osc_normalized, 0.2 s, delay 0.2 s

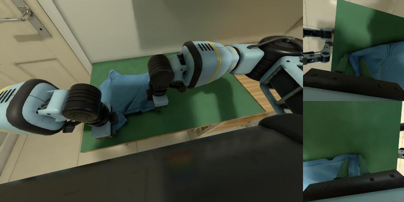R 431 -85 15, 0 0 -100, -100 0 0, 26. L 363 118 14, 0 0 -100, 100 0 0, 32. Base. Camera 211 -14 430, 51 -11 -85, -20 -98 0

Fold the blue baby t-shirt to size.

[0.003, 0.002, 0.001, 0.000, 0.000, 0.000, 0.65, 0.003, 0.000, -0.001, -0.003, -0.004, 0.000, 0.59, 0.000, 0.000, 0.000]
